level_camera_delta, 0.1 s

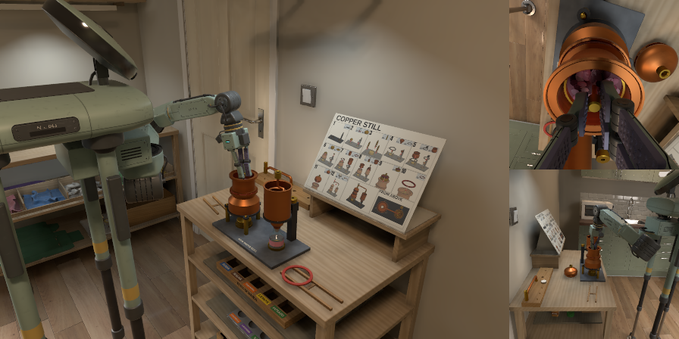R -41 493 1184, 19 97 -15, 60 0 80, 12. Base. Camera 715, 0 38 93, 100 0 0

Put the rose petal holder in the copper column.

R499499500500500500515 B500500500
